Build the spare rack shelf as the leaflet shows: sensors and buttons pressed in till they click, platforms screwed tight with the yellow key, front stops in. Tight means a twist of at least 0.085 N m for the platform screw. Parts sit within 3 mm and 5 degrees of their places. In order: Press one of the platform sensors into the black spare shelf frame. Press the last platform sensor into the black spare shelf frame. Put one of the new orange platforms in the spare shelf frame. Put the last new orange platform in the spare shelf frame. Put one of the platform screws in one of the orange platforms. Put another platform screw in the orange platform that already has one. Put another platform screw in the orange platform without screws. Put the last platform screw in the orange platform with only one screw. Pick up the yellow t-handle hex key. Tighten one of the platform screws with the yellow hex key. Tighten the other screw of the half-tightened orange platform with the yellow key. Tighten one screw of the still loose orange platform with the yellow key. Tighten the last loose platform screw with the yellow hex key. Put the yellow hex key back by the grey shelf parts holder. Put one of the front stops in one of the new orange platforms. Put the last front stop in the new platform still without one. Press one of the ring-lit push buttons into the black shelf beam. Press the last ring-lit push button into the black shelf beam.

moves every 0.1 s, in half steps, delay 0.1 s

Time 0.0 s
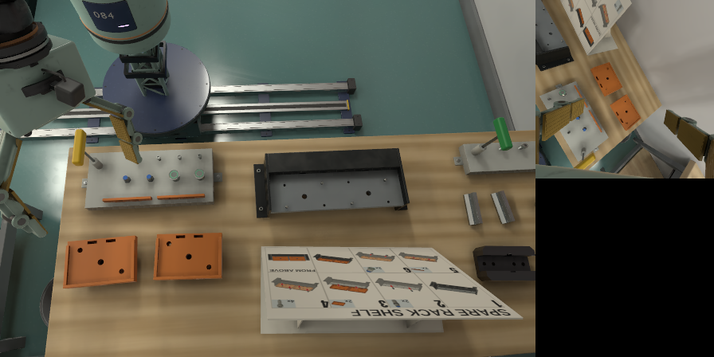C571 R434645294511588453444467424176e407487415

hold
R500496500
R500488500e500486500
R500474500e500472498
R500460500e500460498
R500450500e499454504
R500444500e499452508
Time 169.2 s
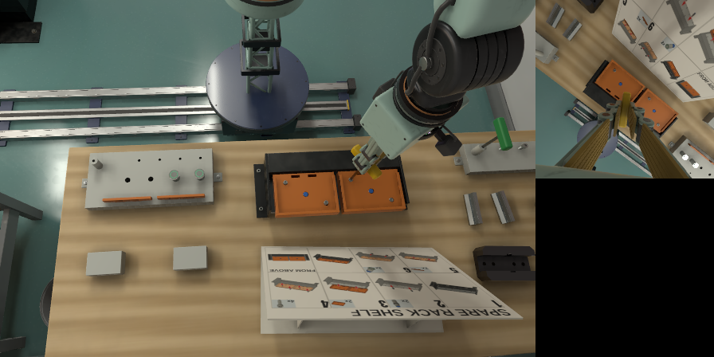C571 R560665319500600501422500438017e542481379

R502500500500416500500
R502500502498416500500
R500500502498416500500
R500500500500416500500
R500498500500416500500
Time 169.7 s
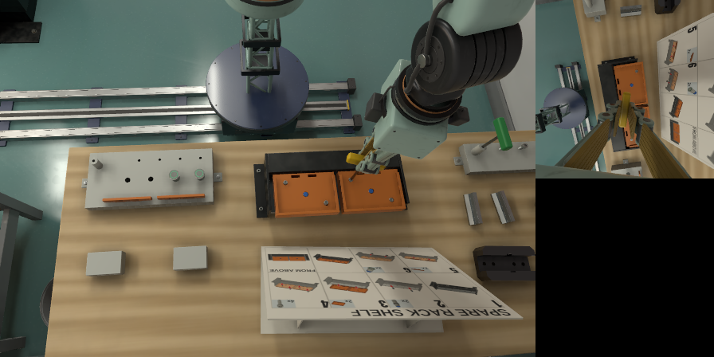C571 R560666320500600500485500401017e542481380

R500500500500416500500
R498500500500416500500
R500500500500414500500
R500500500500414500500
R500500500500414500500
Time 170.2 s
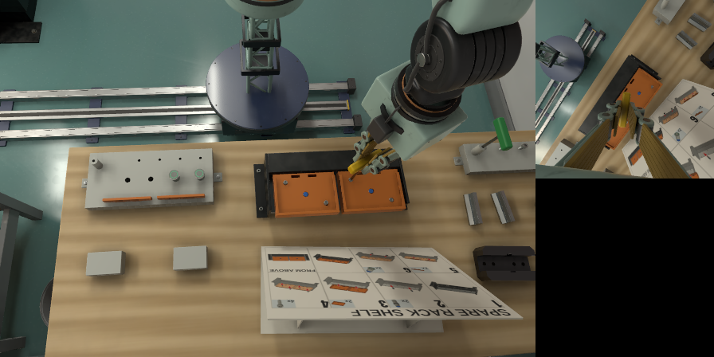C571 R560666320500600500558500418017e542481380

R500500500500414500500
R498500500500416500500
R498498500500416500500
R500498500500414500500
R500500500500414500500
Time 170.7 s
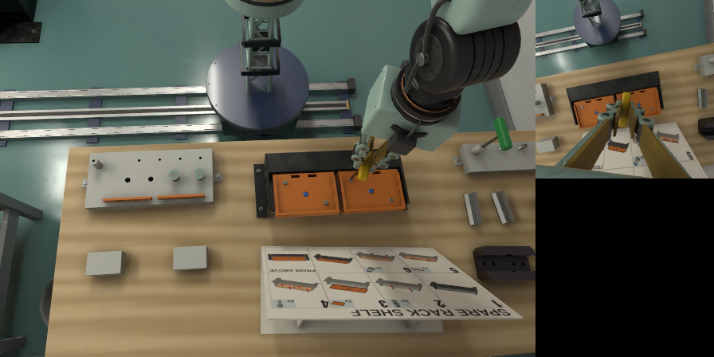C571 R560665320500600500598500482017e542481380

R500502500500414500500
R500500500500416500500
R500500498500416500500
R500498498500414500500
R500500500500414500500
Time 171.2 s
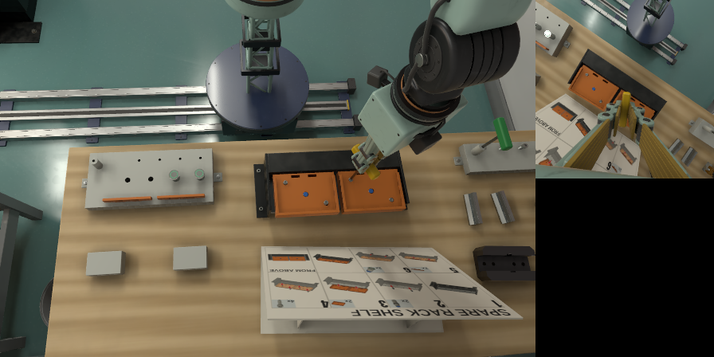C571 R560666320500600500583500556017e542481379

R500500500500414500500
R500500500500414500500
R500500498500414500500
R500500500500416500500
R500500500500416500500
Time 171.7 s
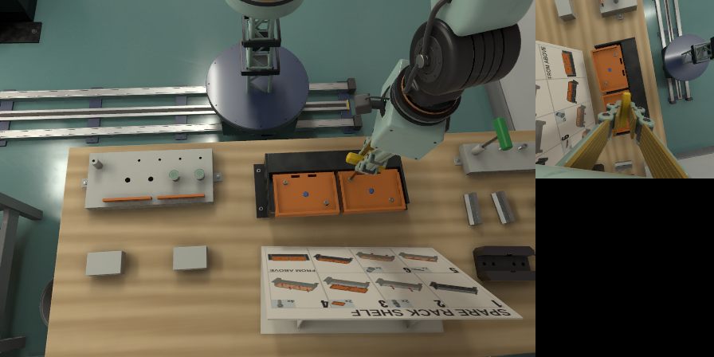C571 R560665319500600500520500598017e542481379

R500498500500414500500
R500498500500414500500
R502500500500414500500
R502500500500414500500
R500500500500416500500
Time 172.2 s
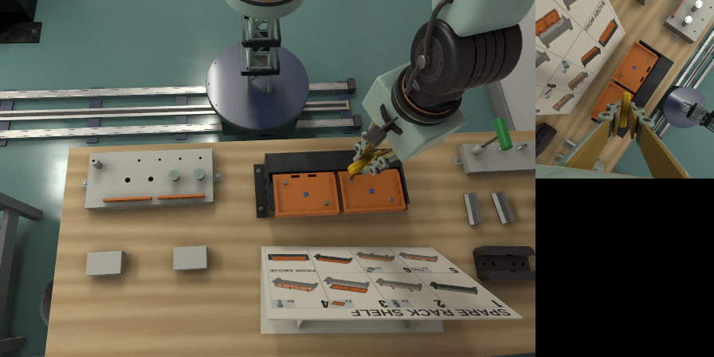C571 R560665319500600500446500584017e542481379

R500502500500424500500
R500508500500452500500
R502512500
R500508500
R500502500500500500500
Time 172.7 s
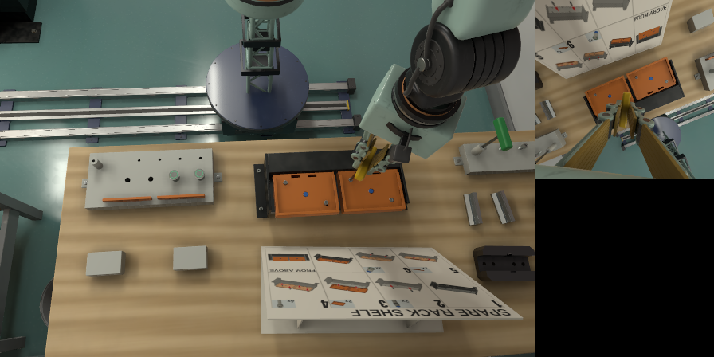C571 R560667319500600500411500546017e542482379

hold
hold
R500500500500534500500
R498500502498568500500
R498500502498584500500
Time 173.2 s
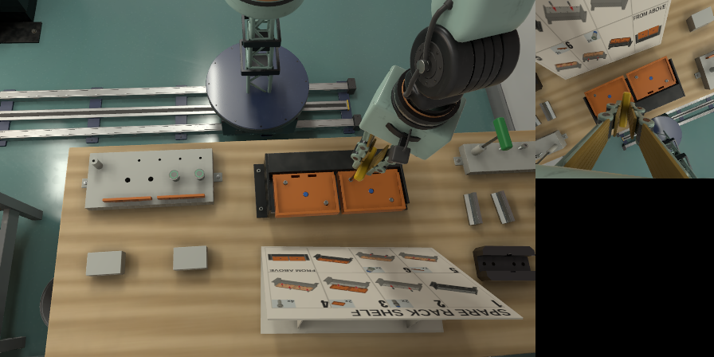C571 R560667319500600500415499552017e543482378

R498500498502582500500
R500500498504582501500
R498500500502582500500
R500500502498582502500
R500500502498584502500
